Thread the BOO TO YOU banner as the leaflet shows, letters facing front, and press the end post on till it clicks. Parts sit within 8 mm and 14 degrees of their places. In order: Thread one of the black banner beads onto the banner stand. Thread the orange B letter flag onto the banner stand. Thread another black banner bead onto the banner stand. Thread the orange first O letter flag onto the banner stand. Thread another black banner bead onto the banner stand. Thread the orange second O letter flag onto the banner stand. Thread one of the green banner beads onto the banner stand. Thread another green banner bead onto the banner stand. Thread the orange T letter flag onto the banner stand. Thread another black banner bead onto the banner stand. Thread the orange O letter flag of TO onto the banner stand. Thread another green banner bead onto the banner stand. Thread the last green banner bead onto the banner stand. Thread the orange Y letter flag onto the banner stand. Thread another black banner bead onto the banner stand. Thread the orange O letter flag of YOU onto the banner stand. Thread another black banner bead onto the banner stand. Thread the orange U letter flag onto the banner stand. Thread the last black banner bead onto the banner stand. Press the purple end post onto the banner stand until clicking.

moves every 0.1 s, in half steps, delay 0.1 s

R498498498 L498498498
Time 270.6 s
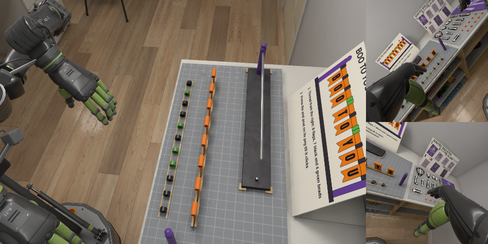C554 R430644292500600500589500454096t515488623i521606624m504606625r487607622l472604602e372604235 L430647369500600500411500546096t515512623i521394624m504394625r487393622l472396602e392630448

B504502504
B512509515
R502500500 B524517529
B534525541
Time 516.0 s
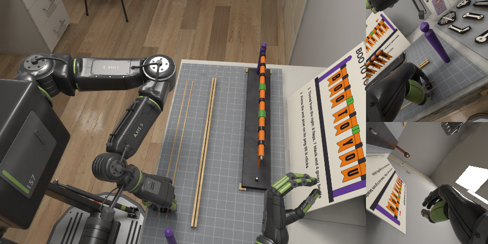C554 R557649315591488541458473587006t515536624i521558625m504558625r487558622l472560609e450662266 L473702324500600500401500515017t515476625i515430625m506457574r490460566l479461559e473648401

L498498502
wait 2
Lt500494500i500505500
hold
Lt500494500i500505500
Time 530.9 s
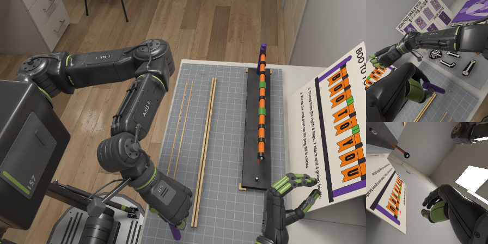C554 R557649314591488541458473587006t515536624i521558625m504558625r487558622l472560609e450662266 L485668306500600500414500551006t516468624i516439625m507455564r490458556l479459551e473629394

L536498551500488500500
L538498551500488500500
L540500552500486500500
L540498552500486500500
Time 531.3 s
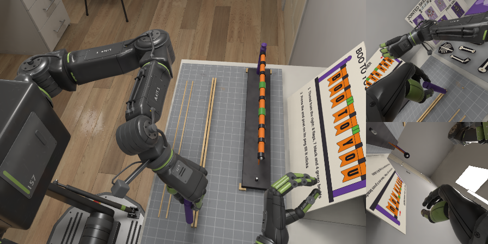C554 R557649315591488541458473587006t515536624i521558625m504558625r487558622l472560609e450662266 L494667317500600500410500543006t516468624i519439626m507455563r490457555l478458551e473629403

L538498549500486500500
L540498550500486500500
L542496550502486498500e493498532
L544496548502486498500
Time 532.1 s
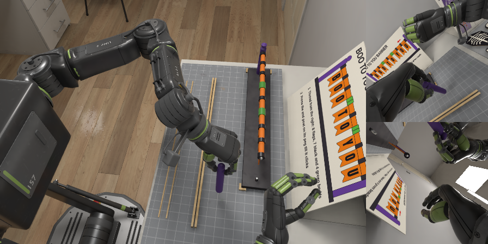C554 R557649315591488541458473587006t515536624i521558625m504558625r487558622l472560609e450662266 L514668337500600500403500524006t516468624i519439626m507455563r490457555l478458551e470631417

L555498524500490500500
L553500518500492500500
L550500512500494500500e505498484
L546500504500496498500
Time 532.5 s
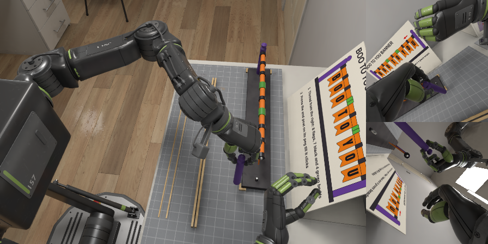C554 R557649315591489541458473587006t515536624i521558625m504558625r487558622l472560609e450662266 L527668342500600500401500517006t517468624i518439626m507455563r490457555l478458551e470632416

L540498500
L534498497
L528496499
L520496501t504480493
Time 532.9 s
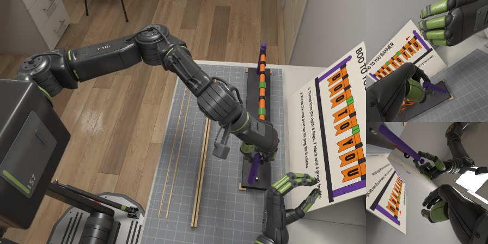C554 R557650315591488541458473587006t515536624i521558625m504558625r487558622l472560609e450662266 L536668343500600500401500515006t517468624i518439626m507455563r490457555l478458551e472631412

L512496506
L506496506
L500498506
hold
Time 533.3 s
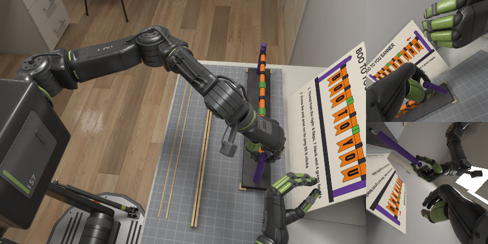C554 R557649315591488541458473587006t515536624i521558625m504558625r487558622l472560609e450662266 L539668343500600500401500515006t518468624i518439626m507455563r490457555l478458551e472631411

hold
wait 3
L498496498
hold
hold
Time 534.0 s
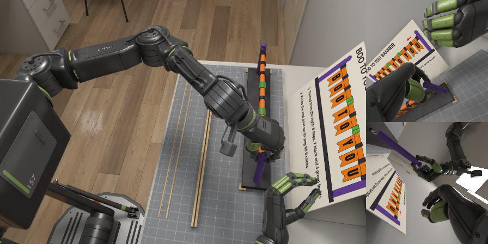C554 R557649315591488541458473587006t515536624i521558625m504558625r487558622l472560609e450662266 L539668344501600500401501515006t518468624i518439626m507455563r490457555l478458551e472632411

L496498500
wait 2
L498498502
L498498502502500500500
L498500504
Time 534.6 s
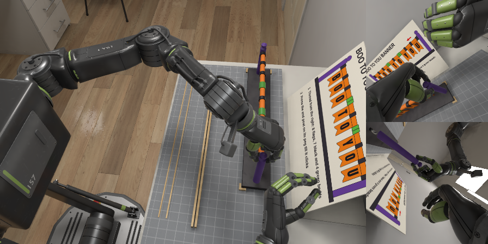C554 R557649315591488541458473587006t515536624i521558625m504558625r487558622l472560609e450662266 L539668344501600500401501515006t518468624i518439626m507455563r490457555l478458551e472632411

L498500504502500498500
L498500504502500498500
L498500504504500498500
hold
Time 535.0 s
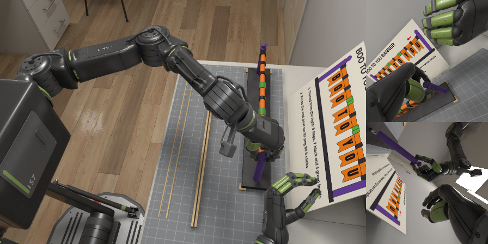C554 R557649315591488541458473587006t515536624i521558625m504558625r487558622l472560609e450662266 L539668344501600502401501515006t518468624i518439626m507455563r490457555l478458551e472632411

L496498502
hold
hold
hold
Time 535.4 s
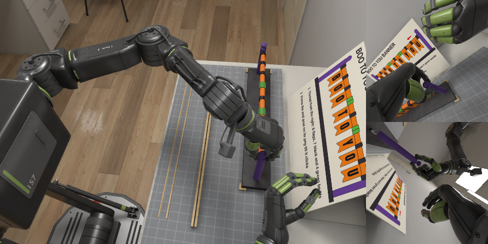C554 R557649315591488541458473587006t515536624i521558625m504558625r487558622l472560609e450662266 L539669345502600503401501515006t518468624i518439626m507455563r490457555l478458551e472632412

L500498500
hold
L500498498
L500500500
L498502500
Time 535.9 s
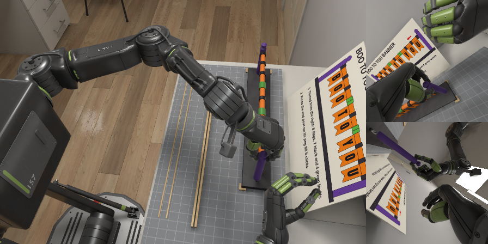C554 R557649315591488541458473587006t515536624i521558625m504558625r487558622l472560609e450662266 L540669345502600503401501515006t518468624i518439626m507455563r490457555l478458551e472632411

L498502500
L498504498
L498504498
L496504500
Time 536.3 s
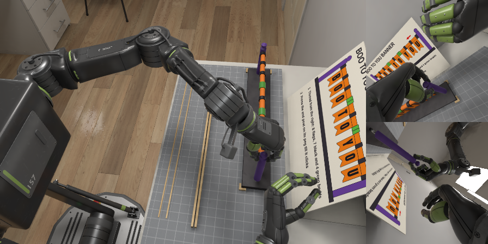C554 R557649315591488541458473587006t515536624i521558625m504558625r487558622l472560609e450662266 L540670345502600503401501515006t518468624i518439626m507455563r490457555l478458551e472632411

L496504500
hold
hold
L498498500
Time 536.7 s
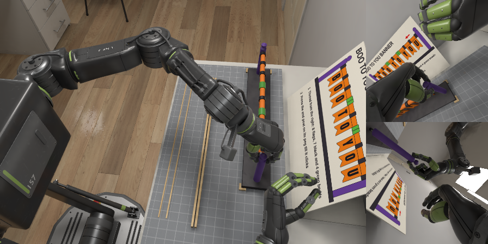C554 R557649315591488541458473587006t515536624i521558625m504558625r487558622l472560609e450662266 L540671345502600503401501515006t518468624i518439626m507455563r490457555l478458551e472633411

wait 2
L498498500
L498500500
L496504500
L496504500
L498504500
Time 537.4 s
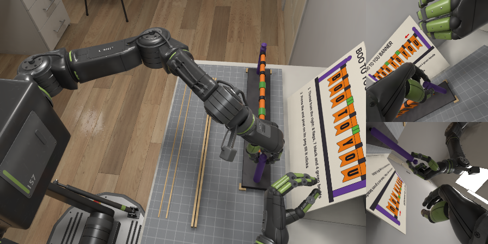C554 R557649315591488541458473587006t515536624i521558625m504558625r487558622l472560609e450662266 L540672345502600503401501515006t518468624i518439626m507455563r490457555l478458551e472633411

L498504500
L498504500
L498502500
L498502500
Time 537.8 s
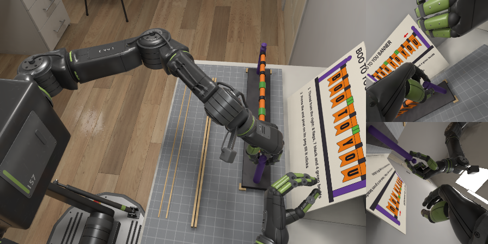C554 R557649315591488541458473587006t515536624i521558625m504558625r487558622l472560609e450662266 L540673345502600503401501515006t518468624i518439626m507455563r490457555l478458551e472634411

L498504500
L498504502
L498506502
hold
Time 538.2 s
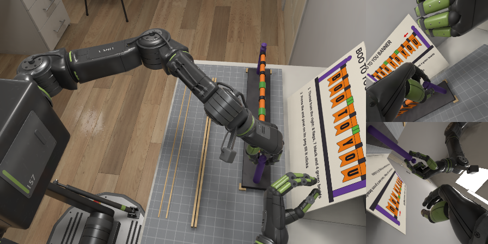C554 R557649315591488541458473587006t515536624i521558625m504558625r487558622l472560609e450662266 L540674345502600503401501515006t518468624i518439626m507455563r490457555l478458551e472634411

L498506500
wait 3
L498502500
L498500500
L498498500
L498496500
L498494500
Le500492496
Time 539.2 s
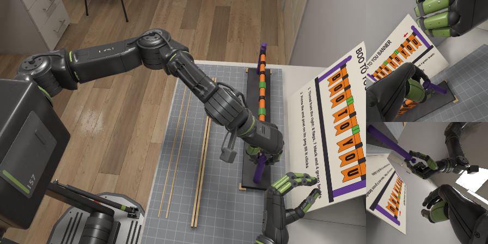C554 R557649315591488541458473587006t515536624i521558625m504558625r487558622l472560609e450662266 L540674345502600503401501515006t518468624i518439626m507455563r490457555l478458551e472634411

L498492500
hold
hold
hold
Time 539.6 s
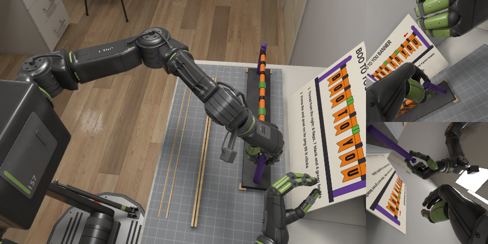C554 R557649315591489541458473587006t515536624i521558625m504558625r487558622l472560609e450662266 L540673345501600503401501515006t518469624i518440626m507455563r490457555l478458551e472633411

hold
Rt500488500i500512500m500512500r500508499l500508500 Lt502489497i500511496
Rt500477500i500522500m500519500r500521500l499516501 Lt499500500i500501500
Rl498519500 Lt500502500i500498500
Ri500511500m500512501r500513500l501513500 Lt500503500i500496500
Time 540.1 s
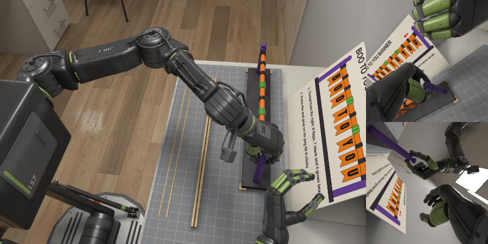C554 R557649315591488541458473587037t515521625i521574625m504572625r487573622l472572610e450662266 L540673345502600503401501515009t518471625i518439626m507455563r490457555l478458551e472633411

Rl501507499 Lt500509499i500489499m500501503r500501502l500501501
Rm500503500 Lt498518499i499482499m500500506r500502506l501503503
Lt498513500i498485500m500500506r500501505l500501504
Lt498507500i498492500m500500506l500501503
